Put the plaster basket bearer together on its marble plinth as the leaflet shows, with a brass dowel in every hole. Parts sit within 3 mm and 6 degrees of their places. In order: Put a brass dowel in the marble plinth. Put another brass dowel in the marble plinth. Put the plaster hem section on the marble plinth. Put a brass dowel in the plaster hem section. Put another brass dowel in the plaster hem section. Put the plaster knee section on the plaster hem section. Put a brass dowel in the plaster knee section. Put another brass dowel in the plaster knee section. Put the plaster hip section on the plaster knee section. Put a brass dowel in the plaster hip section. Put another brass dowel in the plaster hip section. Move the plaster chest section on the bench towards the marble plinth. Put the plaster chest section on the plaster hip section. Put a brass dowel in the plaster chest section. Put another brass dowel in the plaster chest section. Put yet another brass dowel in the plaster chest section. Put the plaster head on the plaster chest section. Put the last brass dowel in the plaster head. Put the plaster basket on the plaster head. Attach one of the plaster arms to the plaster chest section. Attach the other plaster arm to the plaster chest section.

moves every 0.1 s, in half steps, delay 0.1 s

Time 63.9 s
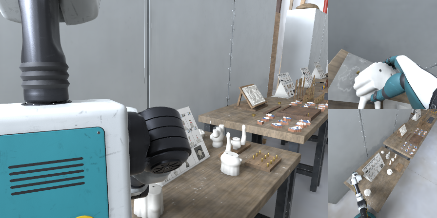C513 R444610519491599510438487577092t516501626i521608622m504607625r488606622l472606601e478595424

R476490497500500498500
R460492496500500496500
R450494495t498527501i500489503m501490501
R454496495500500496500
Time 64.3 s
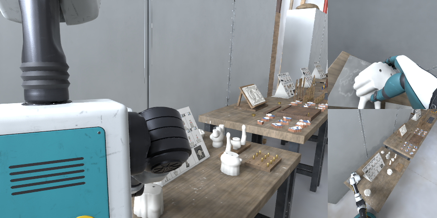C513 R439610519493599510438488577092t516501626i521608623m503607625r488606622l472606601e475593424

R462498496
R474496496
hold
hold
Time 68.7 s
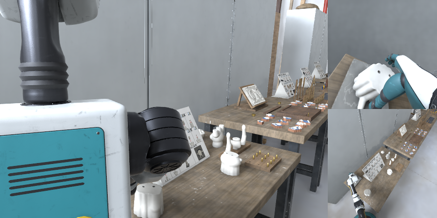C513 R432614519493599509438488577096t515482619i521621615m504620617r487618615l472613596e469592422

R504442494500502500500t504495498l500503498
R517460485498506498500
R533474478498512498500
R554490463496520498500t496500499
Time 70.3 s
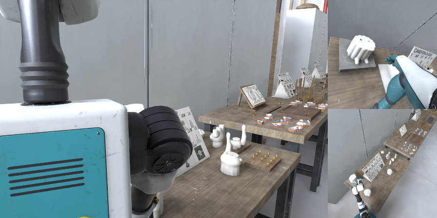C513 R467602491498600508476492597096t515474615i521619616m504620617r487620614l472616593e482609408

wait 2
Rt500501501i499498501m500493501r500499501
Rt500505504i497494504m500468501r499482504l500492506
Rt500510506i495490506m501435481r500438493l503460514
Rt500512506i495487507m502435460r502425466l506430496
Rt502509504i497492504m502460462r503445451l507434464
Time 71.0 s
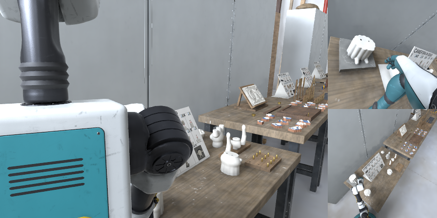C513 R467602491498600508476492597096t515479619i518614619m504584617r487595618l473604601e482609408

Rt501505502m502487475r502480460l504464456
Rt500502501l502491472
Rm500499495
Rr500500498l501500498
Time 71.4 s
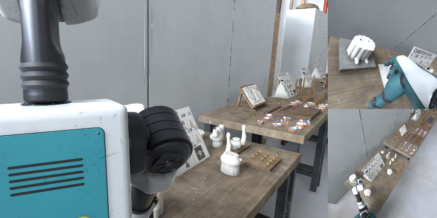C513 R467601491498600508476492597072t516488623i515606624m506544577r490540568l478539564e482609408

Rl501500498
hold
Rl500500498
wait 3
B498498501
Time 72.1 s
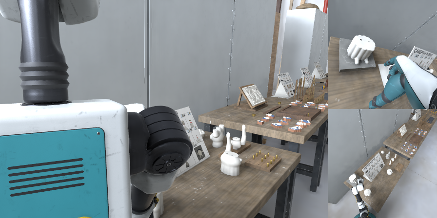C513 R467602491498600508476492597072t515488623i515606624m506544574r490540566l479539560e482609408

B493494504
B488489508
B483483512
B478478516
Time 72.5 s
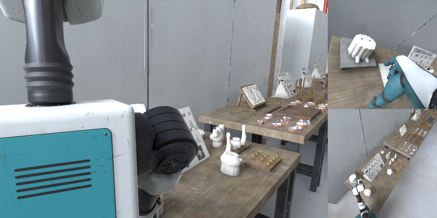C513 R469602489498600507474492596072t515488623i515606624m506544574r490540566l479539560e485609407

B473475518
B470471521
B467468523
B464465524
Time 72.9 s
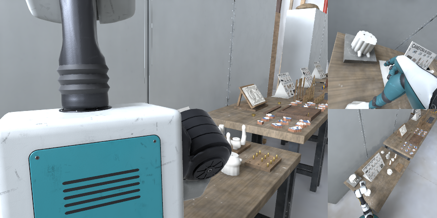C513 R476601482498600507469492595072t515488623i515606624m506544574r490540566l479539560e495609401

B464465525
B463463526
B463464525
B463464525
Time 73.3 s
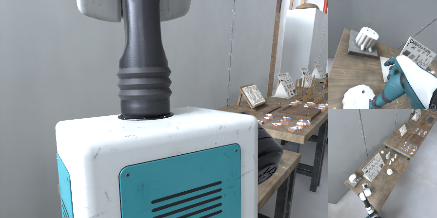C513 R485601474497600507461492592072t515488623i515606624m506544574r490540566l479539560e510609395

B466467524
B468469522
B472473520
B476476517
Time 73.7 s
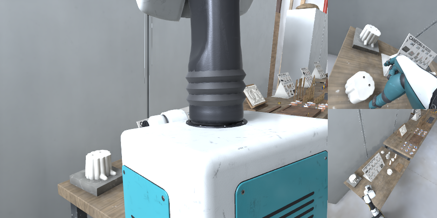C513 R495601467496600507455492589072t515488623i515606624m506544574r490540566l479539560e525609389

B480480514
B484485510
B489491507
B496496503
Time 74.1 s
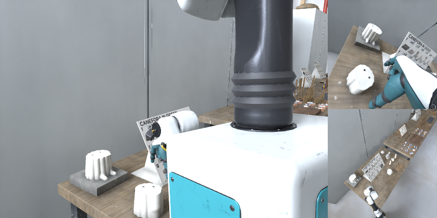C513 R500601464496600507452492587072t515488623i515606624m506544574r490540566l479539560e534609387

B499496503
B500490506
B500480510
B499471514
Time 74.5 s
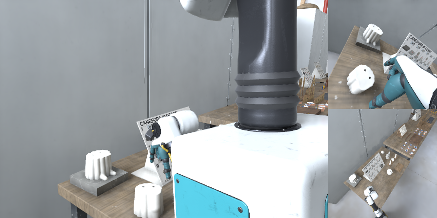C513 R499601464496600507450492586072t515488623i515606624m506544574r490540566l479539560e537609388

B498464518
B499457522
B499452524
B499448527
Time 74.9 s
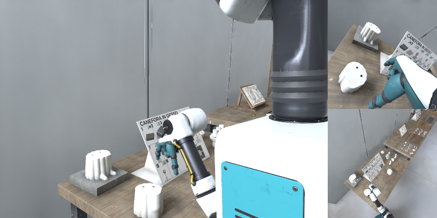C513 R506601472496600507445492583072t515488623i515606624m506544574r490540566l479539560e546609397

B499447528
B499446528
B498447527
B498448526
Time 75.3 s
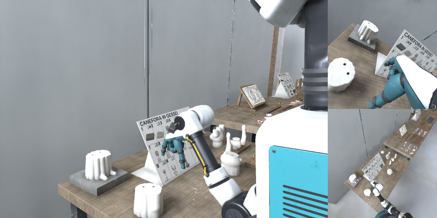C513 R512602483495600506438492578072t515488623i515606624m506544574r490540566l479539560e558609411

B499452524
B499457522
B499464518
B499472514
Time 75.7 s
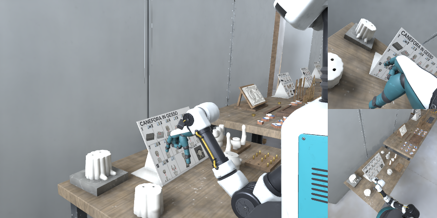C513 R516602493495600506433492574072t515488623i515606624m506544574r490540566l479539560e567609424

B499481510
B499490506
hold
hold
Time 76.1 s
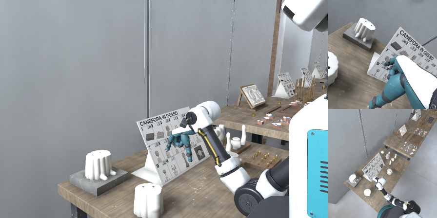C513 R517602496495600506431492572072t515488623i515606624m506544574r490540566l479539560e571609430

hold
hold
hold
hold
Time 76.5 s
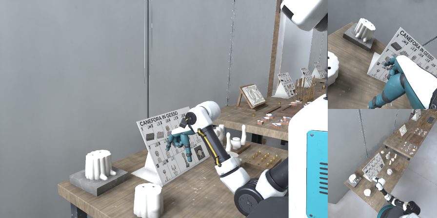C513 R517602496495600506431492572072t515488623i515606624m506544574r490540566l479539560e571609431

hold
hold
hold
hold
hold
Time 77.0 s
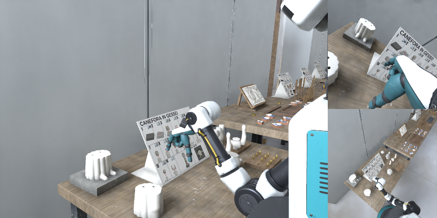C513 R517602496495600506431492572072t515488623i515606624m506544574r490540566l479539560e571609431

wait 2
R504498500t500502501i500498501
R515502517500506498500t500517502i500482502
R530508538500514496500
R546512561500520496500t500513500
R560514576502524496500t500508499i500491499
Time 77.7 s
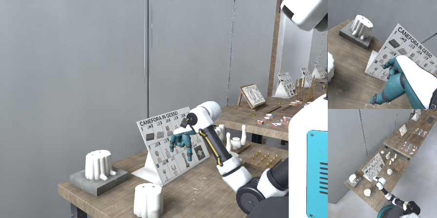C513 R519602498496600506433493574058t515497625i515595626m506544574r490540566l479539560e574609434

R569514582502528496500t500510500i500489500
R571512584500528494500t500514500i500488500
R575514585500528494500t500512500i500488500
R575514585500528496500t500509500i500488500
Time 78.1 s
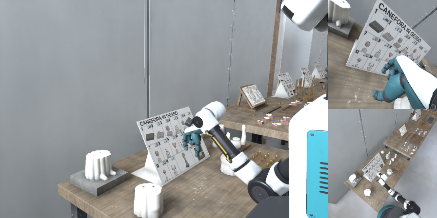C513 R534606517501600506449495586033t515513625i515578625m506544574r490540566l479539560e588608446

R579518585498528496500t500509500i500495500
R577516583498526498500t500508500i500495500
R579516583498526498500t501505499i501492499m500500499r500500499l500501499
R583514579498526498500t500503500i500497500m501500500r501500500
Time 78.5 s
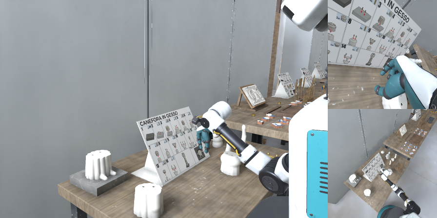C513 R550611535505600504466498594017t515525625i515569626m506544574r490540566l479539560e600602457

R585512577498526500500t500508498i500492498m500500499r500500499
R587512577500524502500t499500500i499502500m500500501r500500501
R590512576502524502500t500499500
R590512572502522502500
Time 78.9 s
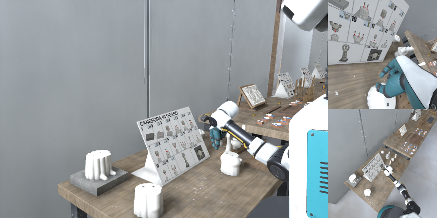C513 R567614552505600501484500599007t515531623i516562624m506544574r490540566l478539559e609595464

R592512566502522504500
R597514560502522504500
R603518552504522502500
R603522544502520502500
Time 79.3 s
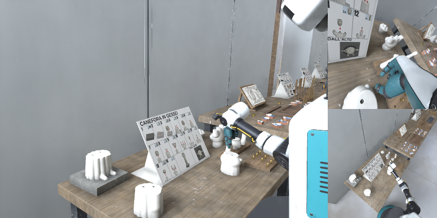C513 R586618567503600500500500600012t515528624i515565625m506544575r490540566l478540559e616588469

R608526535500520502500
R608528529500522502500
R599528518502520502500
R584528509502516502500
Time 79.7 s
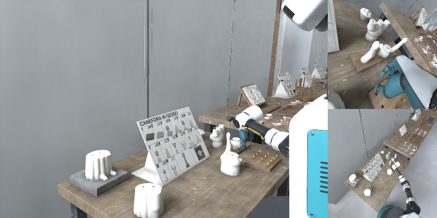C513 R608624576501600500515500599012t515528624i515565625m506544575r490540566l478540559e621583472

R562532502500512500500
R534536498500508500500
R514540497
R504540496
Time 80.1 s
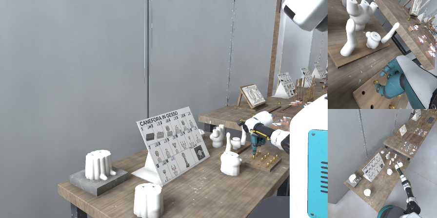C513 R621632578500600500524501597012t515528624i515565625m506544575r490540566l478540559e622581473

R500524494
hold
hold
hold
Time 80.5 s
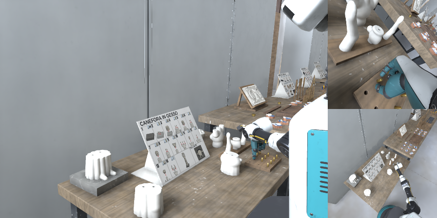C513 R622638578500600500524500597012t515528624i515565625m506544575r490540566l478540559e619582473

hold
hold
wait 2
R498494492t500504500i500496500
R499494490
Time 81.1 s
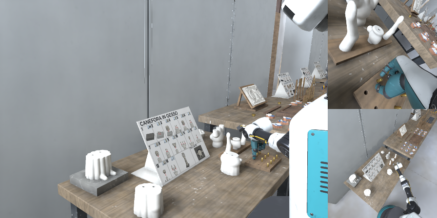C513 R622638578500600500524500597012t515528624i515565625m506544575r490540566l478540559e619582473

Rt500504500i500496500
Rt500503500i501496500
Rt500503500i501496500
Rt499503500i500496500
